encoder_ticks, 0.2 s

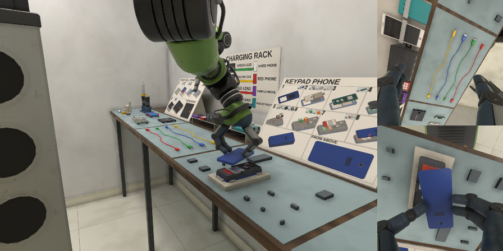R joints -32 -4 83 -35 -99 -62, 380 -107 57, 0 0 -100, -8 100 0, 39, tips 0 -30 129, 12 27 131, -12 27 131. L joints 1 58 12 -1 -115 -2, 636 237 218, -10 0 -100, -100 0 10, 126, tips 0 75 145, 12 -74 147, -12 -74 147. Torso joints 817. Base. Camera -132 -477 280, 66 72 -21, 74 -68 -2
1680,2006,2996,1646,925,1347,39,0,-30,129,12,27,131,-12,27,131,2064,2704,2186,2035,736,2030,126,0,75,145,12,-74,147,-12,-74,147,817,0,0,2048

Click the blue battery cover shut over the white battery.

1708,2003,2993,1683,876,1427,25,0,-25,128,12,23,129,-12,23,130,2064,2704,2186,2035,736,2030,126,0,75,145,12,-74,147,-12,-74,147,817,0,0,2048
